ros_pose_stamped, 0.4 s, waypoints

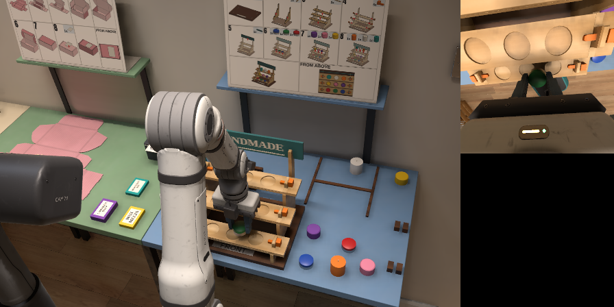R 419 -99 103, 0 0 -100, -43 -90 1, 37. Base. Camera -417 -141 1090, 75 4 -66, -4 -99 -11
pose: {position: {x: 0.4191, y: -0.0992, z: 0.1034}, orientation: {x: 0.976, y: -0.218, z: 0.000, w: 0.003}}
gripper: {position: 0.0368}
base: {forward: 0.0000, left: 0.0000, turn_left: 0.000}

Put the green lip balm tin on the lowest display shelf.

pose: {position: {x: 0.4307, y: -0.0779, z: 0.0856}, orientation: {x: 0.979, y: -0.206, z: 0.000, w: 0.003}}
gripper: {position: 0.0000}
base: {forward: 0.0010, left: 0.0000, turn_left: 0.000}
